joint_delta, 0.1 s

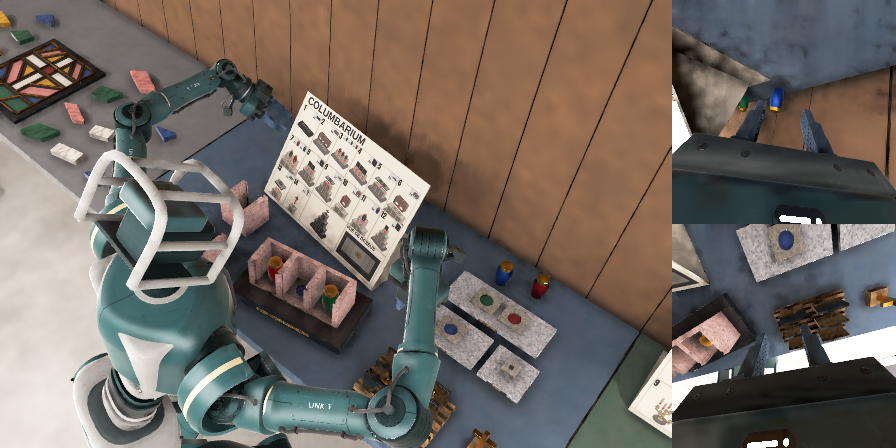R joints 127 50 -103 98 -64 103 -142, 430 -251 201, 0 0 -100, 18 -98 0, 45. L joints 105 69 -112 57 -31 65 -74, 574 481 92, 54 -58 -61, 73 68 0, 49. Torso joints 256. Base. Camera -144 -752 1308, 39 53 -75, 83 -56 4

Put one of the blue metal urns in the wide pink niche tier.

L445473521495544418492500
